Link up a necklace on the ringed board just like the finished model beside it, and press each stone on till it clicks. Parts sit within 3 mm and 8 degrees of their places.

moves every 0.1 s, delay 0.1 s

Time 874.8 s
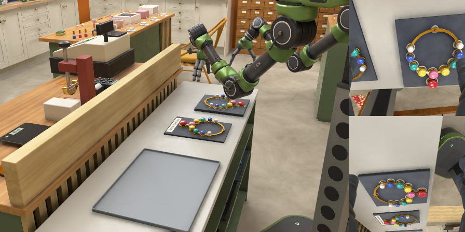C524 R597652779492597475595500468126t500425646i512574647m488574647e658630716 L536647715499600498548502588126t500575645i512426647m488426646e570636639

done
